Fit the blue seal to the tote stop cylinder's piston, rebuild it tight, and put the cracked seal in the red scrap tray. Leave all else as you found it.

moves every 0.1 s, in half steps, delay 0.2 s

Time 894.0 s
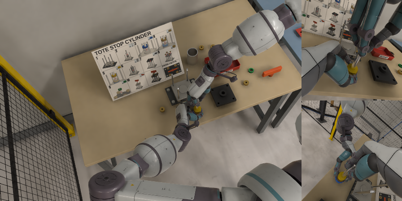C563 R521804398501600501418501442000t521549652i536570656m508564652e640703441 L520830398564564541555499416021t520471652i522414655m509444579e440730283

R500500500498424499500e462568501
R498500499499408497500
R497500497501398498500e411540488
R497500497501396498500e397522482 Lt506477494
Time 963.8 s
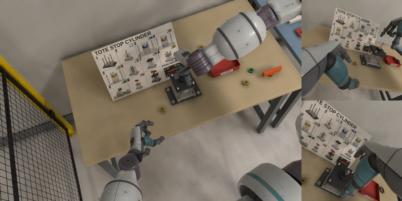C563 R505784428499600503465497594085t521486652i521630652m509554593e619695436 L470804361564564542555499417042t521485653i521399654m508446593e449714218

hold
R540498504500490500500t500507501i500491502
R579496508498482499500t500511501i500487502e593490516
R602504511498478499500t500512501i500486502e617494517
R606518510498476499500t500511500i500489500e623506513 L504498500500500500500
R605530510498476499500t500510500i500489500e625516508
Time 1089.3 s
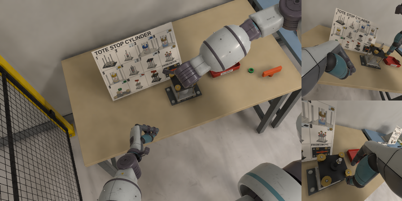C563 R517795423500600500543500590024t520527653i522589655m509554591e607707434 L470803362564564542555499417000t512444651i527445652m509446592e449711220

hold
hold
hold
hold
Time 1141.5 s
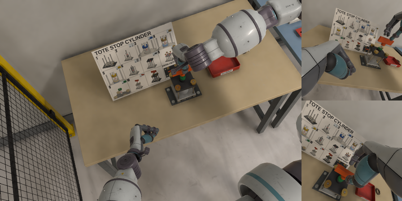C563 R503775429500600505466495594040t522528653i530588655m505588655e621701437 L470803362564564542555499417000t512445651i527445652m509446592e449711220

hold
R500500500
Rt500499500i500502500m500499499
Rt499490502i498512502m501489493
Rt499475502i495527502m501476475
Rt500467500i493530500m502469453
Rt501470497i494527496m502479454
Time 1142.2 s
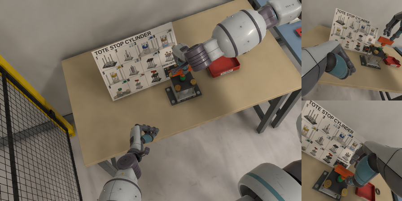C563 R504775429500600505466495594057t521511656i526609657m506568636e621701437 L470803362564564542555499417000t512445651i527445652m509446592e449711220

Rt501482496m501492472
Rm501498489
Rt500497499m501500494
Rm500501495
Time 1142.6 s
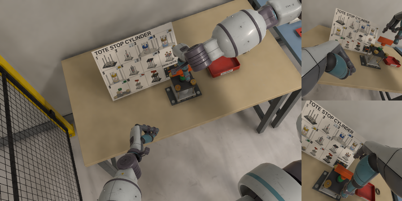C563 R504775429500600505466495594082t522487652i522627654m508554598e621701437 L470803362564564542555499417000t512445651i527445652m509446592e449711220

hold
hold
hold
R534498523500492500500t500507502i500498501
R567498546500484500500t500510502i500495501
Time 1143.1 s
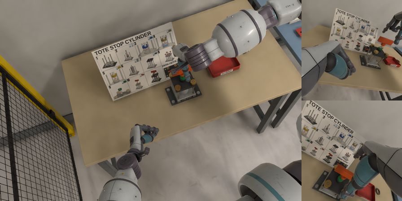C563 R504775429500600505466495594084t522486652i522627654m508555593e621701437 L470803362564564542555499417000t512445651i527445652m509446592e449711220

R589506562498482499500t500512501i500492501e618506518
R593518563497482501500t499511500i499491500e619512512
R589526562497482501500t499510500i499490500e621518506
R584530558498482499500t500510500i500490500e619520501
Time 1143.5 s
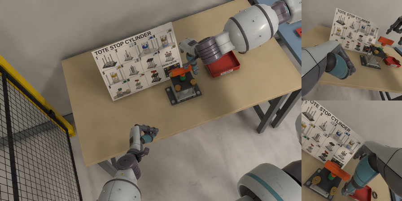C563 R520777440499600505454496589066t522500653i522618655m508555593e643702441 L470803362564564542555499417000t512445651i527445652m509446592e449711220

R584534558498480499500t500510499i500490500e609524494
R586538558498480499500t501510494i500490495e607522489
R585538560497482501500t501510488i501490489e607522485
R583536559497482501500t501504497i500497499m500500499e597524481
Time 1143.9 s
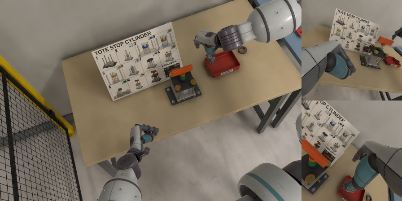C563 R538784453500600504442497581046t522513652i521604654m508555593e667707440 L470804362564564542555499417000t512445651i527445652m509446592e449711220

R585544556498482499500t500502504i500497503m500500497e592524478
R581544554498482499500t500499499i500498495m500499500e586522476
R579546553498482499500t500501496i500499498e576522476
R579548555497482501500t500504495i500499500m500500499e565518475
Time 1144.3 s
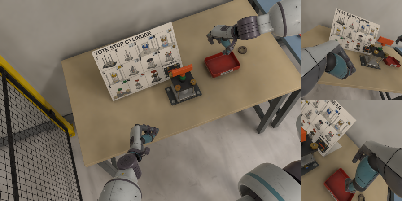C563 R556793465500600502431498572037t522518649i522597650m508555592e687712436 L470803362564564542555499417000t512445651i527445652m509446592e449711220

R579554555497482501500t500507496i500495501m501499496e558518477
R577556554500482500500e548518479
R574562551500482500500t500504498m500500496e540520482
R571564548498482499500m500500496e533518484
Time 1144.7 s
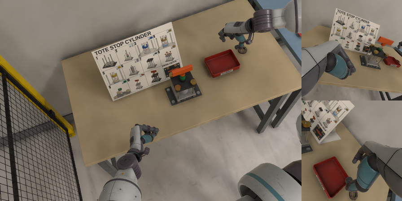C563 R572804477500600501421499562028t523524643i522593648m509553589e699716431 L470803362564564542555499417000t512445651i527445652m509446592e449711220

R564574543498480499500i500499500m500500496e519522491
R555580539500482500500m500500496e505522498
R540586528498484499500i500499499m500500496
R524572519500486500500t500493500i500505496m500501509
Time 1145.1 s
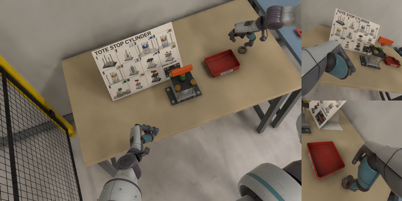C563 R585817486500600500414500551026t522526642i523592648m509553585e703720429 L470803362564564542555499417000t512445651i527445652m509446592e449711220

R511544509t500495500i499506500m500501509
Rt500494500i499506499m500501508
Ri500502498
R499498497500498500500
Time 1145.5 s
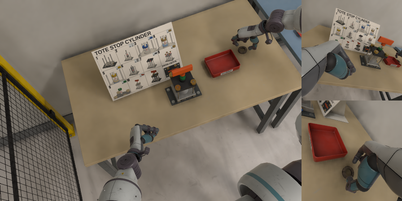C563 R589830489500600500411500545035t522521642i522597646m509554592e702725430 L470803362564564542555499417000t512445651i527445652m509446592e449711220

R500500500
hold
hold
hold
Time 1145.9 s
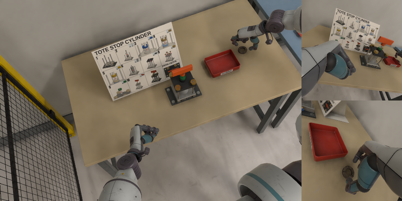C563 R589830489500600500410500544037t522519642i523597644m509554593e702725430 L470803362564564542555499417000t512445651i527445652m509446592e449711220

hold
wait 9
R498516499
R497532501
R499534502
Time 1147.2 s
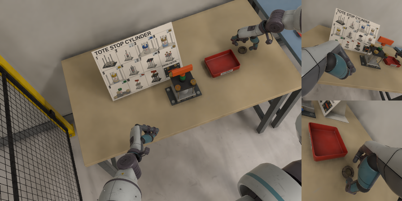C563 R589830489500600500410500544037t522519642i523597644m509554593e702725430 L470803362564564542555499417000t512445651i527445652m509446592e449711220

R499526502500502500500
Re489498506
hold
hold
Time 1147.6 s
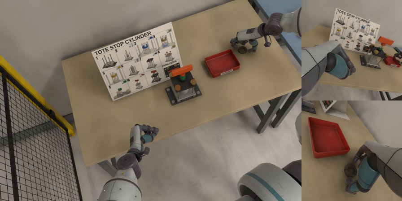C563 R589836489500600500411500545037t522519642i523597643m509554593e700727431 L470803362564564542555499417000t512445651i527445652m509446592e449711220

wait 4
R500502500
hold
hold
Rt501500500
hold
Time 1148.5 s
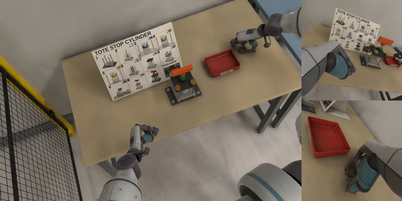C563 R589836489500600500411500545036t523519642i523597643m509554593e699726431 L470803362564564542555499417000t512445651i527445652m509446592e449711220

hold
R500506500t501503495i501497495
R501508503t502505492i502495492
R501510503
R501508503t500504496i501496497
Rt500503498i501496499
Rt499498502
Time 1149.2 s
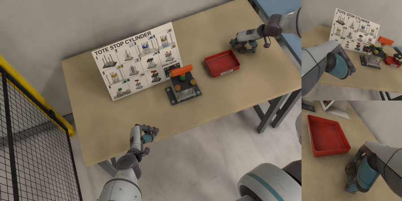C563 R589838489500600500411500545028t524524634i525592636m509554593e699727431 L470803362564564542555499417000t512445651i527445652m509446592e449711220

Rt500499502i500499499
Rt500502501i500497499m500500498
R500502500t500506500i500496499m500499496
R500500500
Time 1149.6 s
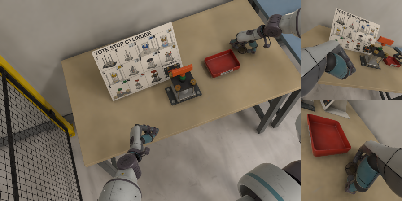C563 R589838490500600500411500545028t524523635i525590635m509554593e699727431 L470803362564564542555499417000t512445651i527445652m509446592e449711220

R500496500t501505498i501495499m500500496
R500490500m500500496
R500486500t501505497m500500496
R500482500t501507497i501494499m500500496
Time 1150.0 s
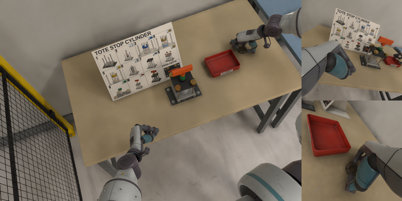C563 R589838490500600500411500545025t524525635i525589635m509554587e699727431 L470803362564564542555499417000t512445651i527445652m509446592e449711220

R498476499500498500500m500500496
R496470498500496500500
R492462494500494500500t500505498m500501497
R483454488498494499500
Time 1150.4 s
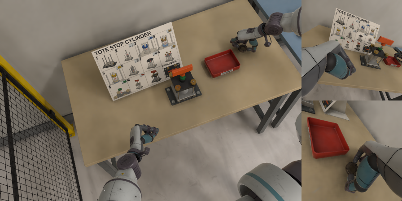C563 R589832489500600500410500543025t524526633i525589636m509554582e701726430 L470803362564564542555499417000t512445651i527445652m509446592e449711220

R464448478498492499500e489476506
R445448466500490500500i500493498m500501498e481472509
R431460453500488500500e470480513
R422480443498488499500e460492518
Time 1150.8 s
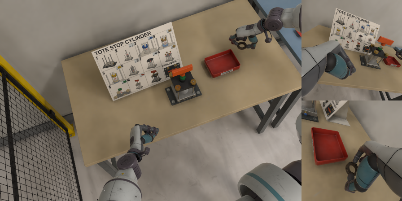C563 R584823486500600500408500539025t524526633i525589636m509555580e700721431 L470803362564564542555499417000t512445651i527445652m509446592e449711220

R418500443498488499500e447498523
R419516446500488500500e442502523
R432530456500488500500e446512520
R448538465500490500500e452516516
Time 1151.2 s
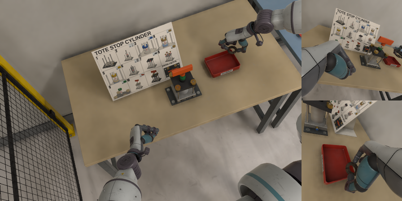C563 R565821473501600500404501529025t524526633i525589635m509556578e689720435 L470803362564564542555499417000t512445651i527445652m509446592e449711220

R472528479
R492508494
hold
hold
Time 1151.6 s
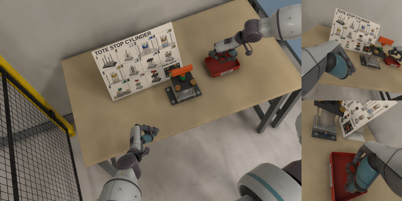C563 R558826468501600500403501525025t524526633i525589635m509556578e682722438 L470803362564564542555499417000t512445651i527445652m509446592e449711220

hold
hold
hold
hold
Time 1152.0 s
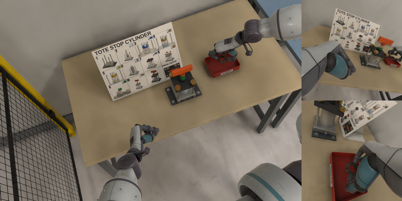C563 R558826468501600500403501525025t524526633i525589635m509556578e683722438 L470803362564564542555499417000t512445651i527445652m509446592e449711220

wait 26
R503522499
R505542498502498501500
R503546497
R500536500
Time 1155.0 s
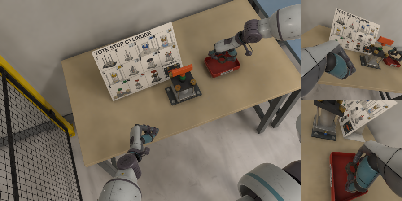C563 R558831467501600500403501525025t524526633i525589635m509556578e682725438 L470803362564564542555499417000t512445651i527445652m509446592e449711220

R500528500
R502520501
R502510501e495500502
hold
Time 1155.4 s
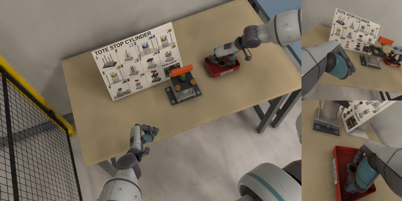C563 R558836468500600500403500524025t524526633i525589635m509556578e681728438 L470803362564564542555499417000t512445651i527445652m509446592e449711220

hold
hold
hold
hold
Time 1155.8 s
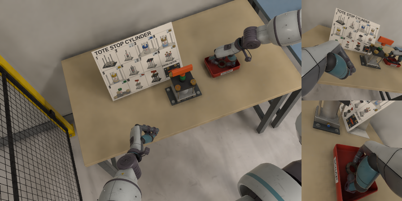C563 R559837468500600500403500524025t524526633i525589635m509556578e680728438 L470803362564564542555499417000t512445651i527445652m509446592e449711220

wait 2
Rt500503499i501495499 Lt509506503i498489504
R500498500t500501500i500499500 Lt508518504i496477505
Rt500499500i500501500 Lt507529504i496466505
R500498500 Lt507536503i495458503
R498494499t500498500i500501500 Lt504526499i497473498
R499492497 Li499486498
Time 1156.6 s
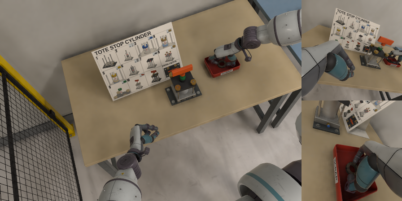C563 R559837468500600500403500524027t524526634i525591636m509556578e681728438 L470803362564564542555499417013t518465654i523419657m509446592e449711220

R501492498t498496504i499504502
R501492498t496493510i498506508m500499506
R500484500t498494510i498507510m500498509
R500474500t497498506m500499510
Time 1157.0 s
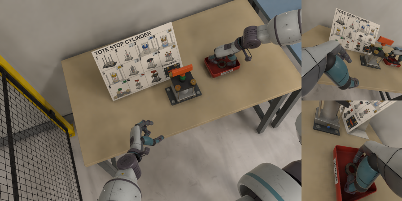C563 R559835467500600500403500524034t522521638i523596640m509555580e681727438 L470803362564564542555499417042t521485653i522399655m509446592e449711220

R500456500m500500507
R501442498498502499500t499500501m500501505e512470497
R501430498498514499500t502499501e518462494
R501422494500526500500m500500502e523466492
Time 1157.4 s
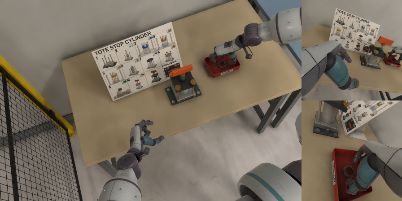C563 R559828467500600500403500525038t520518645i522600646m509554590e684723437 L470803362564564542555499417042t521485653i522399655m509446592e449711220

R508426486500532500500e531474489
R515430474500532500500e539478486
R521438461500532500500e539486484
R527448451500532500500e538492483
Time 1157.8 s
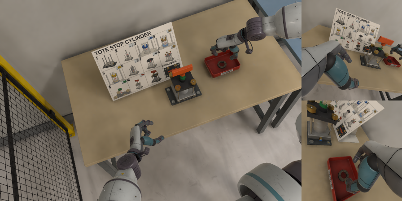C563 R560812465500600500410500543039t522517646i522600646m509554593e690717435 L470803362564564542555499417042t521485653i522399655m509446592e449711220

R532456444500534500500e540496482
R534462441498532499500e538496483
R534460441498532499500e528492486
R531462443501530498500
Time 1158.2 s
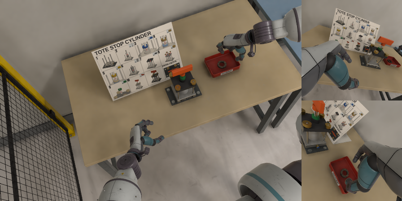C563 R567800453499600500425499566039t522517646i522600646m509554593e699716431 L470803362564564542555499417042t521485653i522399655m509446592e449711220

R518478462501518498500
R505494487499506497500
hold
hold
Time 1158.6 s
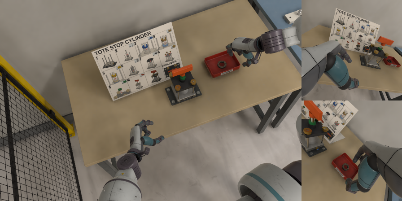C563 R572795445499600501435499576039t522517646i522600646m509554593e703715429 L470803362564564542555499417042t521485653i522399655m509446592e449711220

hold
hold
hold
hold
